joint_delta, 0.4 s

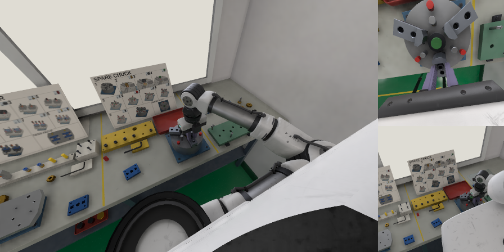R joints 98 93 -81 129 98 -95 29, 549 -198 976, 0 0 -100, 6 -100 0, 21. Torso joints 656. Base. Head -26 49. Camera 240 -34 1445, 60 -29 -75, -44 -90 0

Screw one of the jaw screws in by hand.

R499488504497494489322500 T501 B500500500
